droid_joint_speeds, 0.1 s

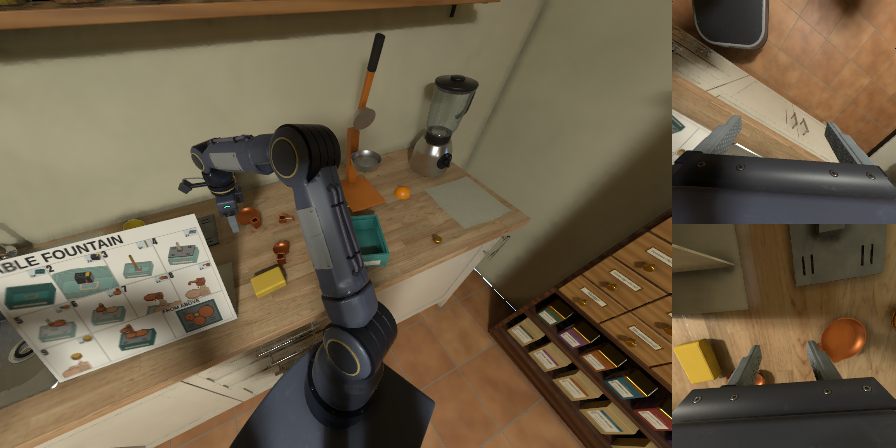R joints 3 35 0 73 -17 70 124, 560 -274 111, 3 7 -100, 85 -53 -1, 59. L joints 16 6 0 89 -20 80 -14, 392 398 213, 0 0 -100, 0 100 0, 110. Torso joints 537. Base. Head -54 48. Camera 19 -64 639, 39 -54 -74, -81 -59 0

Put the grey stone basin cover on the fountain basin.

[0.08, 0.31, 0.19, -0.37, 0.34, -0.26, -0.15, 0.46, 0.00, 0.00, 0.00, 0.00, 0.00, 0.00, 0.00, 0.00, 0.000, 0.000, 0.000, 0.00, 0.00, 0.00]
